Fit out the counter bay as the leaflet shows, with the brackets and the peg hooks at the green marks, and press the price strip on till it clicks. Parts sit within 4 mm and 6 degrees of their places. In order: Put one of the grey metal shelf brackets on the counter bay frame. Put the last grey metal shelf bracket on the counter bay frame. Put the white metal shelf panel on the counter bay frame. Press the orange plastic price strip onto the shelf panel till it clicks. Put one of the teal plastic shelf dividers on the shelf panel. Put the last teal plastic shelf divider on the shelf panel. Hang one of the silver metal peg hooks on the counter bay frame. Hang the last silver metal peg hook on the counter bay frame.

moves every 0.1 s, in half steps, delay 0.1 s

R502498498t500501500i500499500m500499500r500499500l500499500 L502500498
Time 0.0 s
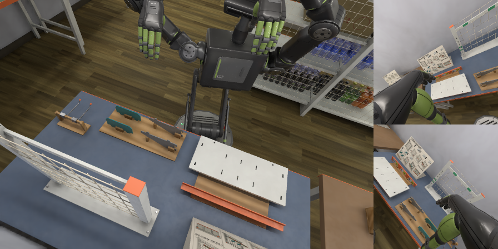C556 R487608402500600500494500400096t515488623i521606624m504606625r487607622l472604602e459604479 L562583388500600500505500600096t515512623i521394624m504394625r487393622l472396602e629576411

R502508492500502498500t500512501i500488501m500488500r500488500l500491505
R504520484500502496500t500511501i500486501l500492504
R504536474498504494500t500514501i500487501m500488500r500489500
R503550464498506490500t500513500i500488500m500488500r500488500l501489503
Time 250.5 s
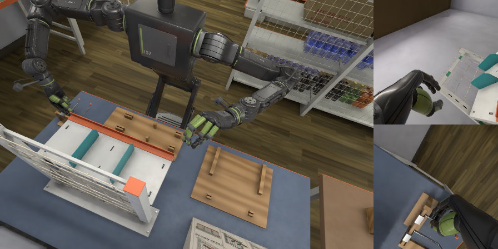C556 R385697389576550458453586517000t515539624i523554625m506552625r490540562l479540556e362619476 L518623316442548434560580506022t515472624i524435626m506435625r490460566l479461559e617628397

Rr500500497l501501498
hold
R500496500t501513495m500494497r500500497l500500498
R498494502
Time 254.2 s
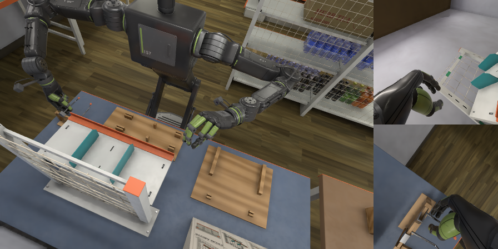C556 R384695390567567468437574524021t515529624i524565625m506565625r490540566l479539560e361618471 L518623316442548434560580506022t515472624i524435626m506435625r490460566l479461559e617627397

R500492500508500522500
R500492500508500520500
R500492500508502520500
R500492500508502522500
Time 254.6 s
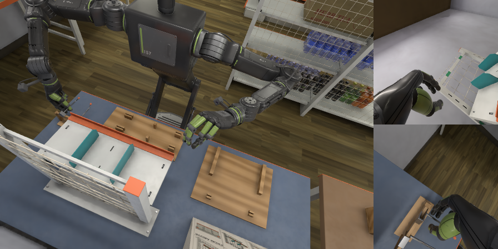C556 R383694390555579472426561529021t515529624i524565626m506565625r490540566l479539560e360617468 L518623316442548434560580506022t515472624i524435626m506435625r490460566l479461559e617627397

R500492500510500522500
R500494500510500520500
R500494500508502518500
R502496502506502516500
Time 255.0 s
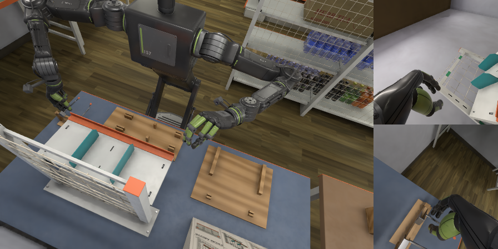C556 R382693390543587477419548532021t515529624i524565626m506565625r490540566l479539560e360617463 L518623316442548434560580506022t515472624i524435626m506435625r490460566l479461559e617627397

R500496502506500514500
R500496502504500510500
hold
hold
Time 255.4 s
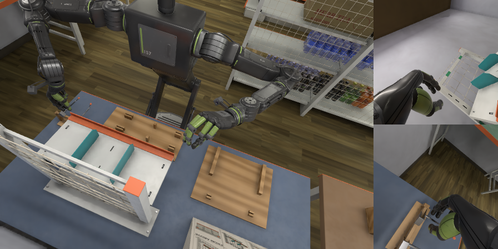C556 R382692390535592479415540534021t515529624i524565626m506565625r490540566l479539560e360617459 L518623316442548434560580506022t515472624i524435626m506435625r490460566l479461559e617627397

hold
hold
hold
R500500502
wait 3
Rt500505500i500495500m500495500
hold
Rt500505500i500494500m500495500
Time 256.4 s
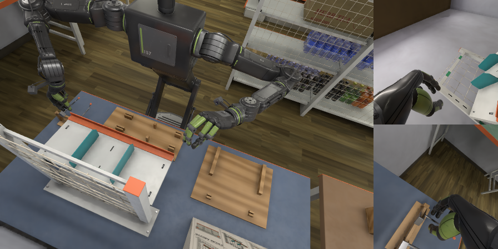C556 R382693390535591479415540534016t515531624i524562626m506563625r490540566l479539560e360617459 L518623316442548434559580506022t515472624i524435626m506435625r490460566l479461559e617628397

Rt500505500i500494500m500495500
Rt500504500i500494500m500495500
Rt500505500i500494500m500495500
Rt500505500i500494500m500495500
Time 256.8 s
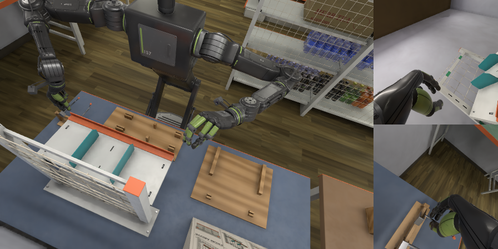C556 R382693390535591479415540534004t515537625i524555626m506556625r490540566l479539560e360617459 L518623316442548434559580506022t515472624i524435626m506435625r490460566l479461559e617628397

Rt500505500m500495500
Rt500503499i499496499m500498499
Rt501509497i498495498m500496498r500500498l500500499
Rt501514495i498493497m499494497r500500497l500500497
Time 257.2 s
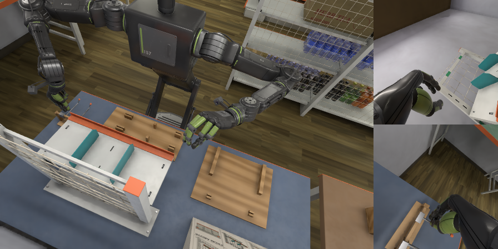C556 R382693390535591479415540534000t515541624i524550626m506552625r490540566l479539560e360617459 L518623316442548434560580506022t515472624i524435626m506435625r490460566l479461559e617628397

Rt502515495i498493497m499493497r500500497
Rr500500497l501500497
Rt502510496i498495498m500496498l501500499
R500500502498500496500t501500498i500505500m501503499r500500501l500500501
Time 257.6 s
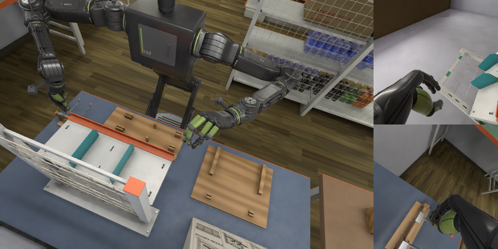C556 R382693390535591479415540534000t515544624i524550625m505551625r490540562l479539556e360617459 L518623316442548434560580506022t515472624i524435626m506435625r490460566l479461559e617628397

R498500502496500490500t500489500i501510500m501511501
R496500504494500484500t500486501i501513500m500513501r500500502l500500502
R496500502492498482500i500510500m500509501r500500502l500500502
R496500504492498480500r500500502
